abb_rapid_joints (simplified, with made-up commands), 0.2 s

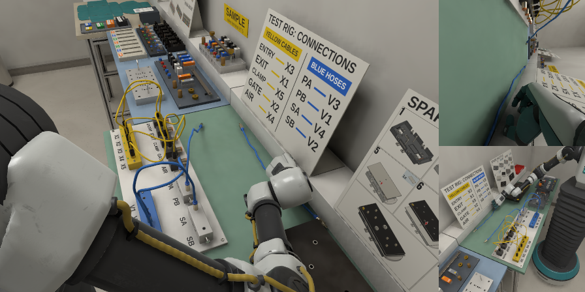R joints -14 46 84 22 -17 -31, 421 -580 871, 37 -62 -70, 86 51 0, 9, tips 18 30 107, 18 64 108, 6 44 74, -10 40 66, -21 39 59. Torso joints 446. Base. Camera -151 -354 1480, 77 -4 -64, -5 -100 0
MoveAbsJ [-14.2,45.9,84.4,21.9,-17.4,-30.8], v10, fine, tool0;
g_MoveTo 8.8;
Set_thumb [17.7,30.0,106.5];
Set_index [17.5,64.2,108.0];
Set_middle [6.3,43.5,74.1];
Set_ring [-9.9,40.3,65.9];
Set_little [-21.1,39.1,59.4];
Set_torso [445.9];
Set_base [0.0,0.0,0.0];

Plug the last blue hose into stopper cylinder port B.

MoveAbsJ [-12.5,44.2,81.9,24.6,-16.6,-35.6], v80, fine, tool0;
g_MoveTo 9.2;
Set_thumb [18.0,29.4,106.2];
Set_index [17.9,64.7,108.1];
Set_middle [6.3,43.8,74.0];
Set_ring [-10.0,40.1,65.3];
Set_little [-21.5,38.6,58.9];
Set_base [-0.2,-0.3,0.0];
